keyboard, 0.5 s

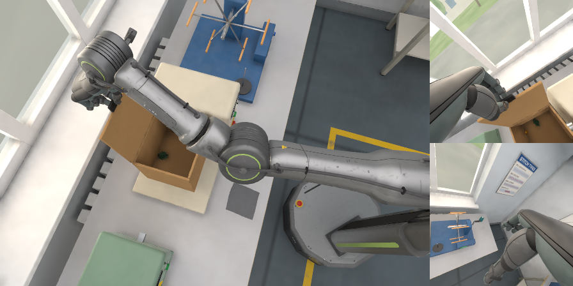R 424 268 777, 0 100 0, -46 0 89, 114, tips 18 -13 147, 25 124 148, 5 125 149, -15 125 145, -33 123 122. L -269 651 363, 14 99 -4, 94 -15 -30, 1, tips 21 -47 146, 28 -66 149, 8 -66 148, -12 -51 67, -26 -50 60. Camera 1148, 1 94 35, 100 -1 0

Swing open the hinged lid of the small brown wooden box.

L> f1 w1 z3 thumb 0 29 13 index 3 -15 6 middle 2 -14 6
